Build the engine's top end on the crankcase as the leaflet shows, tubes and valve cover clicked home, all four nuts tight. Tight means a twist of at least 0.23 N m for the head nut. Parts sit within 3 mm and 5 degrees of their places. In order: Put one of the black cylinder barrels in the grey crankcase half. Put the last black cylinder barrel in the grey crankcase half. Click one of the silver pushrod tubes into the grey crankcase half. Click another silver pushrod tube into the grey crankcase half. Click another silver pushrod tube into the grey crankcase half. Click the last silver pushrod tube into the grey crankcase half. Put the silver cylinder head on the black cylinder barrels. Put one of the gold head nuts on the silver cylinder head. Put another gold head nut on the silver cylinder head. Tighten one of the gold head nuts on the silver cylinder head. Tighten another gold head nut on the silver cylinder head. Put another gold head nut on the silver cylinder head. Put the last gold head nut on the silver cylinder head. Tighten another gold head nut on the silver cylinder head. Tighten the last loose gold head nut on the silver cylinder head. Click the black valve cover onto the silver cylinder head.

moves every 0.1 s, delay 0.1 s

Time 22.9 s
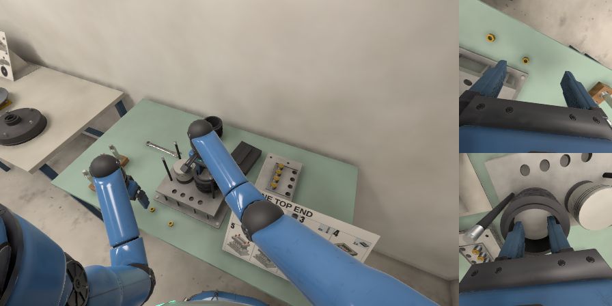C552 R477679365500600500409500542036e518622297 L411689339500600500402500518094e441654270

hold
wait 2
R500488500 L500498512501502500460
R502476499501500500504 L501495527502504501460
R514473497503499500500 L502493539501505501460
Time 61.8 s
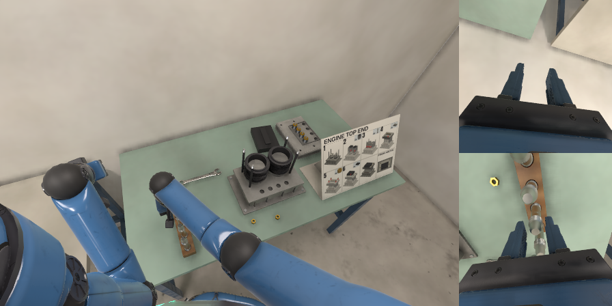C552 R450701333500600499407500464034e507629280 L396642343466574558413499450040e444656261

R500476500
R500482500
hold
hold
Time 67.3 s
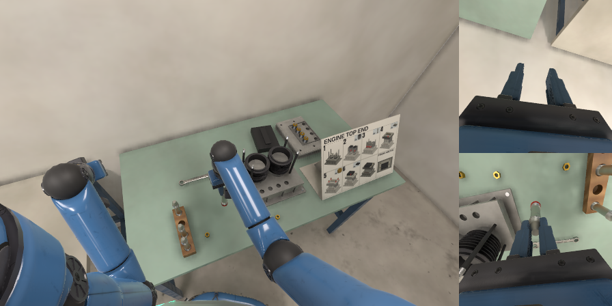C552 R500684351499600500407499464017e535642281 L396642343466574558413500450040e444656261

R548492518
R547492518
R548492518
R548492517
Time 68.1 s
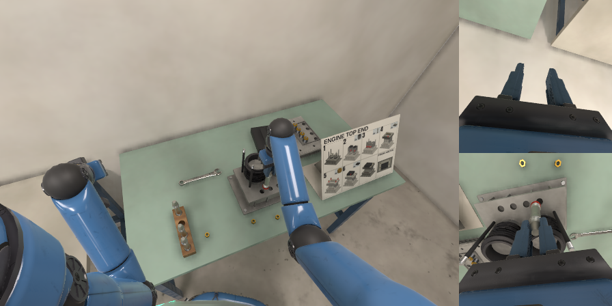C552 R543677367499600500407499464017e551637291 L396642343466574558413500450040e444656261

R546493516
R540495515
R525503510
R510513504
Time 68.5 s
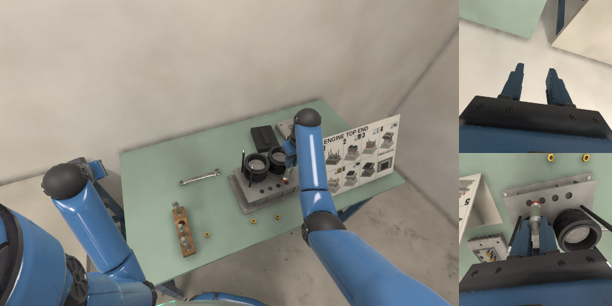C552 R561675374499600500407499464017e558633296 L396642343466574558413499450040e444656261

R502516500
R499513499
R499507500
hold
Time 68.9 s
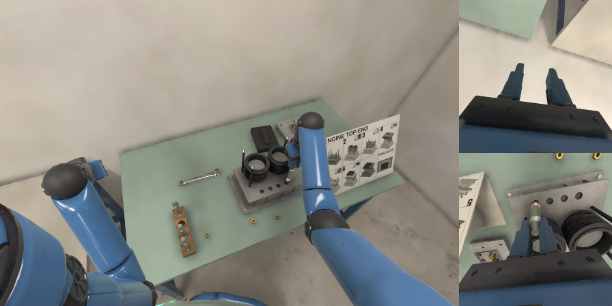C552 R563681374500600500407500464017e558634296 L396642343466574558413499450040e444656261

hold
R500503500
R500507501
R500508500
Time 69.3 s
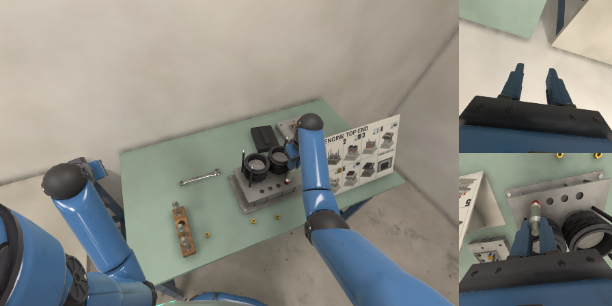C552 R563682374500600500407500464017e558634296 L396642343466574558413499450040e444656261

R500507500
R500508500
R500508500
R500507499
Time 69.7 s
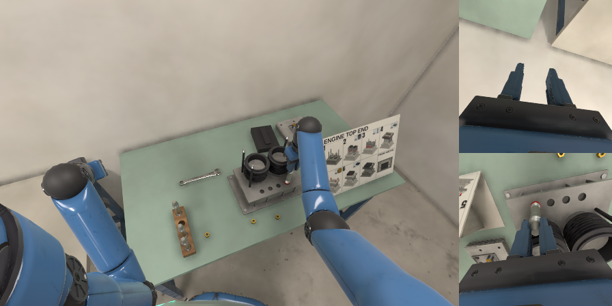C552 R563686375500600500407500464017e558634296 L396642343466574558413499450040e444656261

R500507499
R500507500
hold
hold
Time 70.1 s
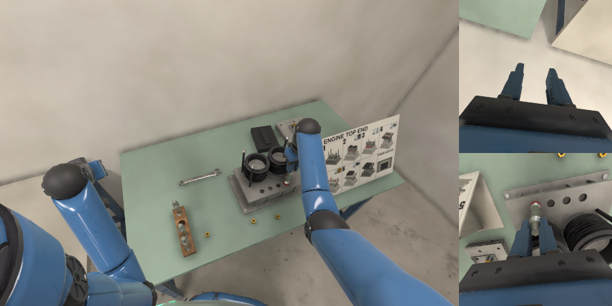C552 R563687375500600500407500464017e558634297 L396642344466574558413500450040e444656262

R500502500
R500498500
R500497500
hold
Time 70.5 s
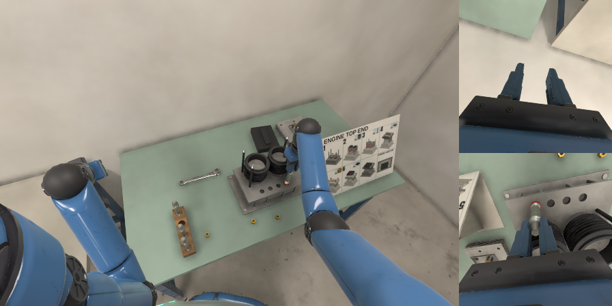C552 R563686374500600500407500464017e558634295 L396642343466574558413499450040e444656261

hold
R500497500500500499515
R500497500500500499511
R500497500500500500500
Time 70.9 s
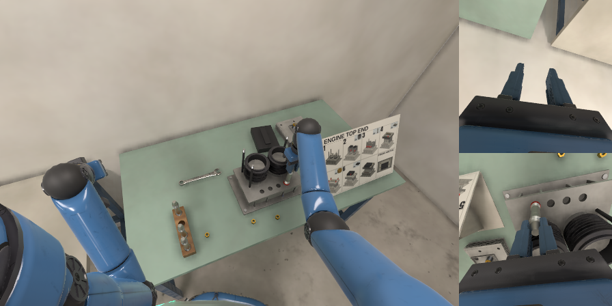C552 R563686374500600500407500464018e558634295 L396642343466574558413499450040e444656261

hold
hold
hold
hold
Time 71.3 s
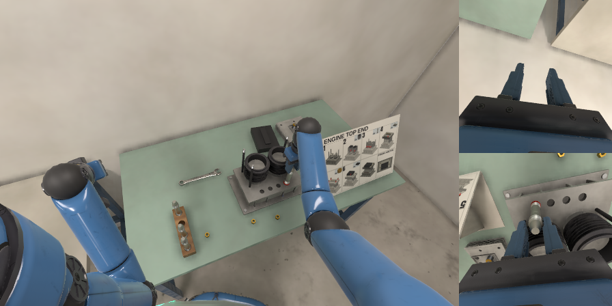C552 R563686375500600500407500464028e558634295 L396642343466574558413499450040e444656261

hold
hold
R499488499
R496478497500500500506
R483482488500502500500
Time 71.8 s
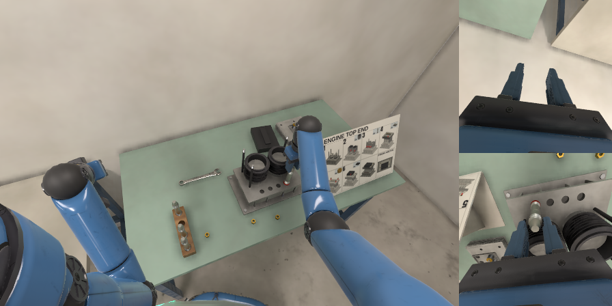C552 R562681374500600500407500464028e557634295 L396642343466574558413499450040e444656261

R469492478500504500500
R462499473500504500500
R459503473499504500500
R457504475499504500500
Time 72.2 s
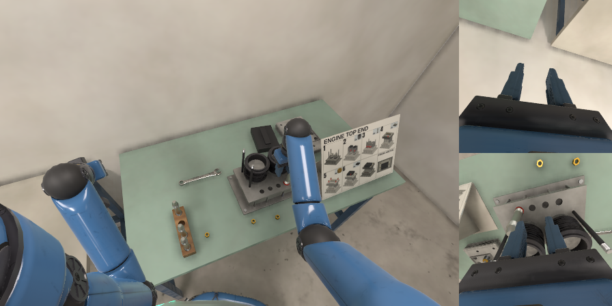C552 R546679364500600500405500470034e551641287 L396642343466574558413499450040e444656262

R456504478500505500500
R455505484500506501500
R453505491499506501500
R452505498499506500500
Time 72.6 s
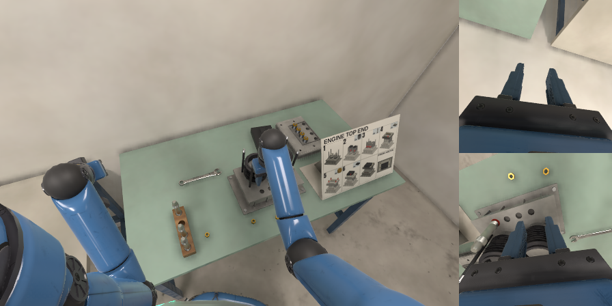C552 R529681357500600500403500477034e546643282 L396642343466574558413499450040e444656262

R452504504500506500500
R455503509500505501500
R459503513500505501500
R468502512500505501500
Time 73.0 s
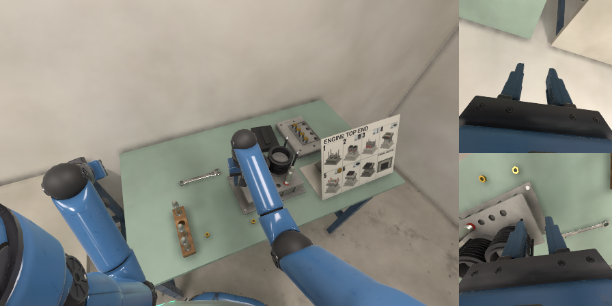C552 R506683360500600500401500487034e535638287 L396642343466574558413499450040e444656261

R478502508
R489501504
hold
R500500500500501500500
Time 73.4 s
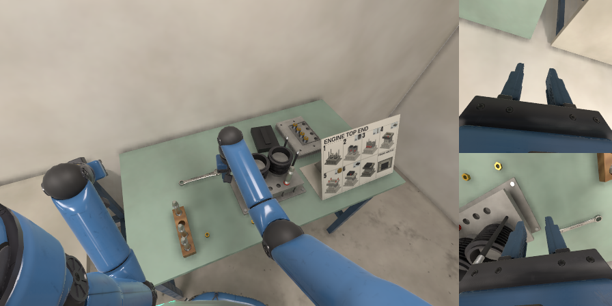C552 R500684362500600499401500489034e531634290 L396642343466574558413499450040e444656261

hold
R500499500
B500501501
B496505510
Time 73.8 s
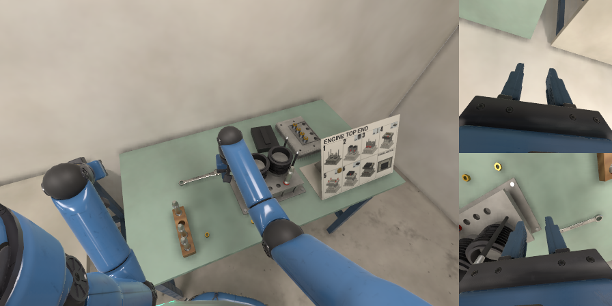C552 R500684362500600499401500490034e531634290 L396642343466574558413499450040e444656261

B490512525
R498499498 B484520540
B480525551
B477528556
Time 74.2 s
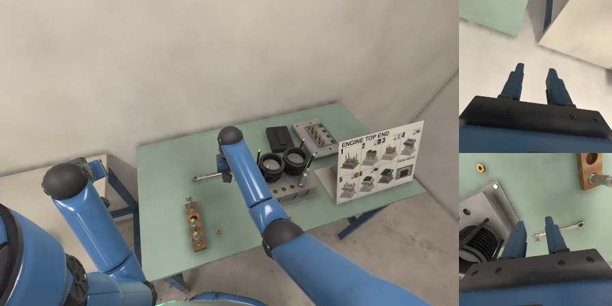C552 R499684362499600499401499490034e530634289 L395642343466574557414499450040e442656261

B478527555
B481523546
L506498500500500501500 B487515533
B494507516
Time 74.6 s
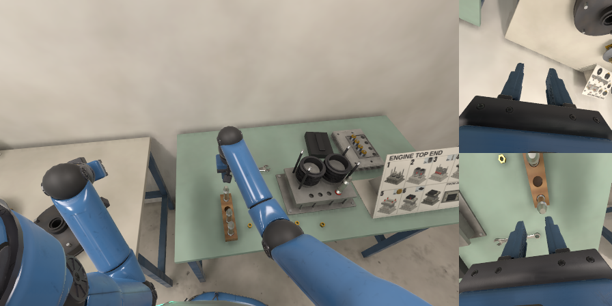C552 R501684362501600500401501490034e534634291 L397643344467574558413500450040e447656262

hold
R506502503500500501500
hold
hold
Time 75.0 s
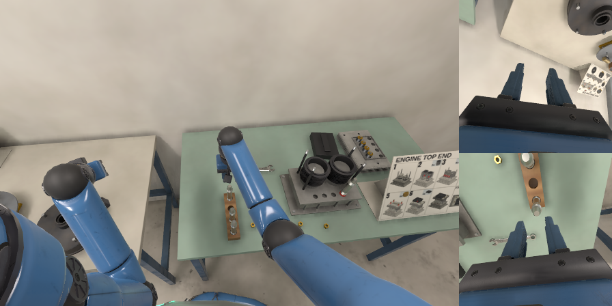C552 R499684362499600499401499490034e530635289 L395642343466574558413499450040e442656260

hold
hold
L500499499
hold
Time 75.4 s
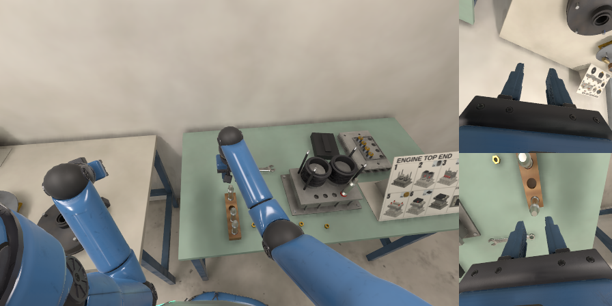C552 R501684362500600500401500490034e533635290 L396643343466574558413499450040e445656262

hold
R502506502
R501510502
R500511501
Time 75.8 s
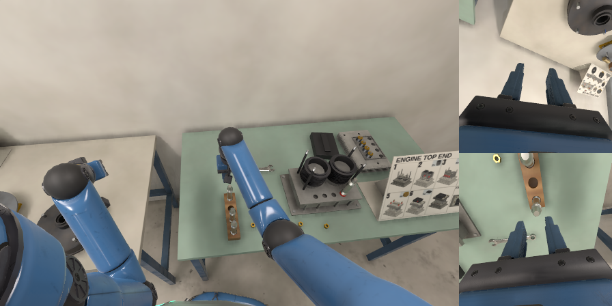C552 R500686362500600500401500490034e531635290 L396642343466574558413499450040e443656261

R500510500
R500509500
R501509499
R501506500
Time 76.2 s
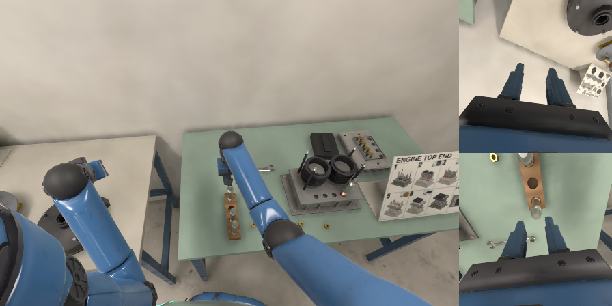C552 R501691363500600500401500490034e532635290 L396642343466574558413499450040e444656261

hold
hold
hold
hold
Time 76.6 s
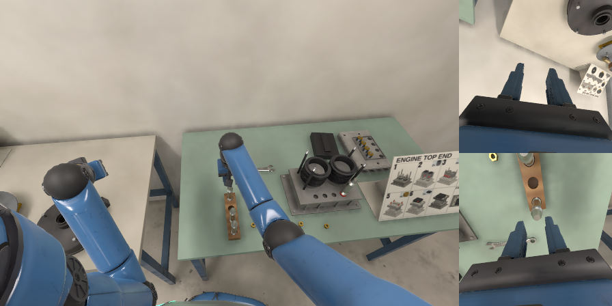C552 R501691363500600500401500490034e532635290 L396642343466574558413499450040e444656261

hold
R500499499
hold
hold
hold
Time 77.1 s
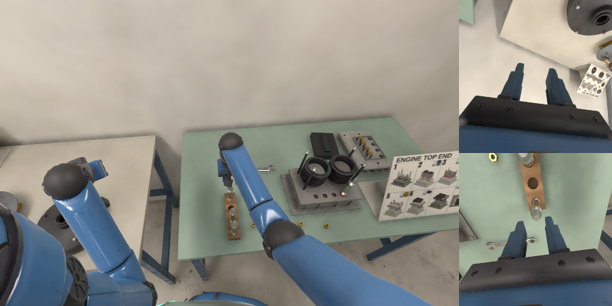C552 R501691363500600500401500490034e532635290 L396642343466574558413499450040e444656261

R499510499
R498519499500500501500
R498521499
R499519500
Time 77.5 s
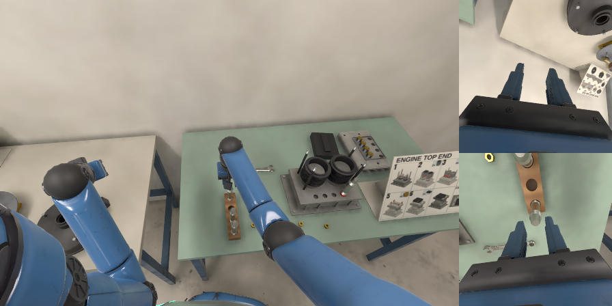C552 R500698362499600499401499490034e532635290 L396642343466574558413499450040e444656261

R500516500501500500500
R500511500
R500505499
hold
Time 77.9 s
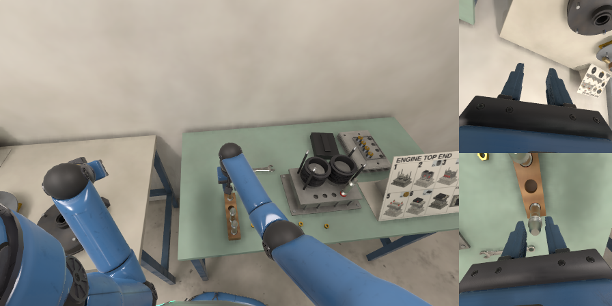C552 R500703362499600500401499490034e531635290 L396642343466574558413499450040e444656261

R500500499500500500466
hold
hold
hold
hold
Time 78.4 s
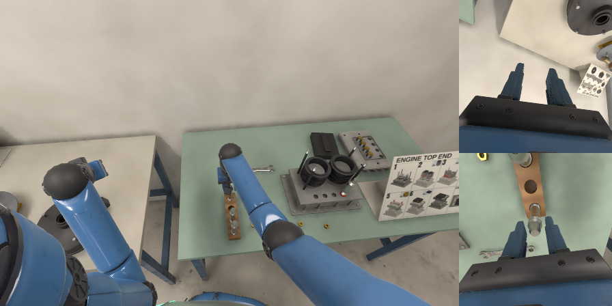C552 R500703362499600500401499490023e531635290 L396642343466574558413499450040e444656261

hold
hold
hold
R500495500
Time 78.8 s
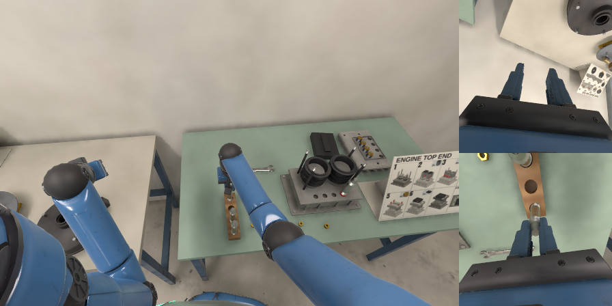C552 R500703362499600500401499490017e531635290 L396642343466574558413499450040e444656261

R500489500
R500484500
R500481500
R500481500
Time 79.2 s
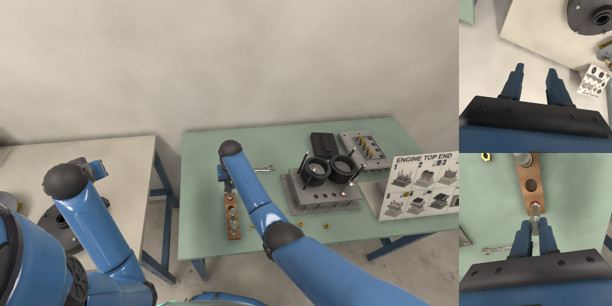C552 R500697362499600500401499490017e532635289 L396642343466574558413499450040e444656261

R501484500
R501491500
hold
hold
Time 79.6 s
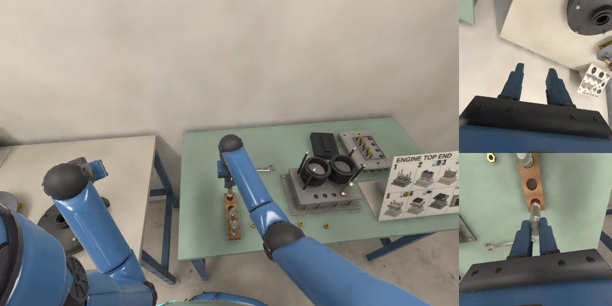C552 R500692362499600500401499490017e532635289 L396642343466574558413499450040e444656261

R510497496
R523495491
R535493487
R543491485
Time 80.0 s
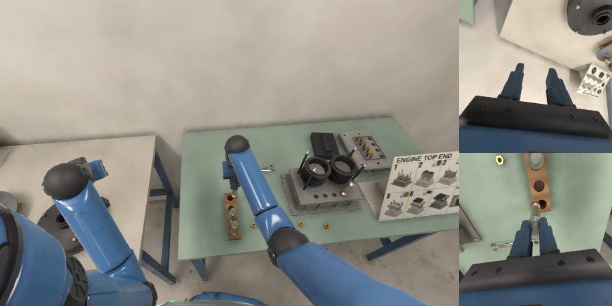C552 R509690359499600500401499490017e537640284 L396643343466574558413499450040e444656261

R546491483
R547491483
R547491485
R548491488
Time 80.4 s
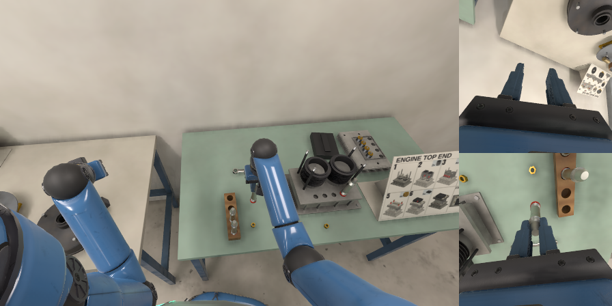C552 R530686352499600501401499490017e546646276 L396642343466574558413499450040e444656261

R549491492500500499500
R549491495501500499500
R550491497503500499500
R550491498503500499500
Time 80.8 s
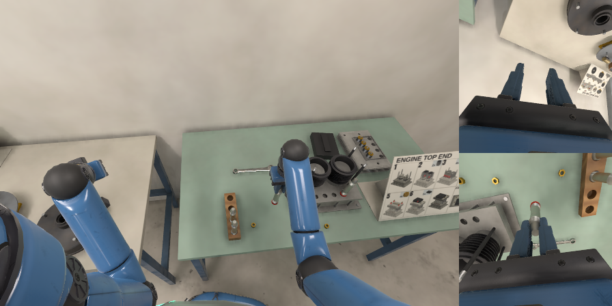C552 R549683349499600502401499490017e552648273 L396642343466574558413499450040e444656261

R550492501503500499500
R549492505
R549492508
R548492509
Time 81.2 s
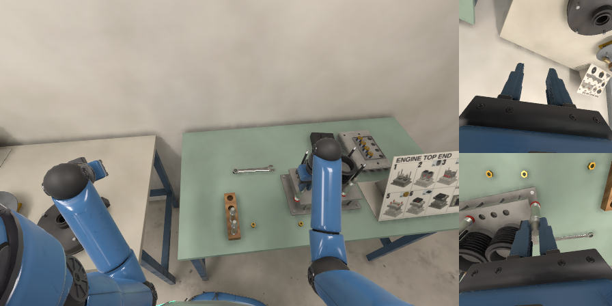C552 R573679351499600506401500489017e561647274 L396642343466574558413499450040e444656261

R548492510499500499500
R548492511498500499500
R548493511497500500500
R547493510497500500500
